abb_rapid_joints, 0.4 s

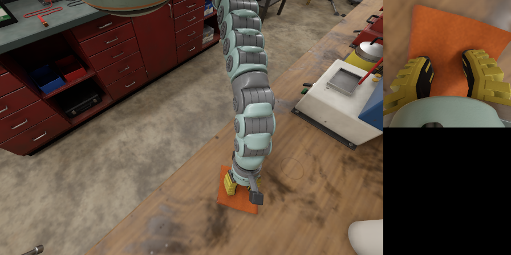R joints 61 24 12 0 9 -19 -7, 347 -525 18, 6 -31 -95, -98 -19 0, 39. Torso joints 738. Camera 202 -629 522, -1 52 -85, 100 2 0
MoveAbsJ [61.2,24.0,11.5,0.2,9.4,-18.7,-6.8], vmax, fine, tool0;
g_MoveTo 39.4;
Set_torso [738.0];

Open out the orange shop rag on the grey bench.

MoveAbsJ [61.0,23.8,11.6,0.2,9.8,-18.5,-7.0], vmax, fine, tool0;
g_MoveTo 37.6;
